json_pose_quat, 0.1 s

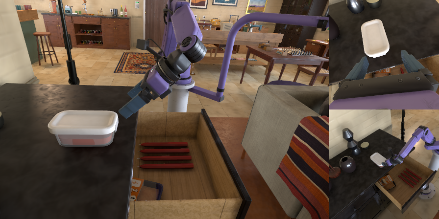R 536 220 350, 43 -57 -71, -79 -62 2, 94. Camera 843 595 594, -68 -56 -48, -66 75 6
{"arm": {"position": [0.536, 0.220, 0.350], "rotation": [0.176, 0.832, -0.400, 0.341], "gripper": 0.094}}

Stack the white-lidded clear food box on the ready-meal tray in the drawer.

{"arm": {"position": [0.549, 0.218, 0.340], "rotation": [0.161, 0.840, -0.355, 0.378]}}
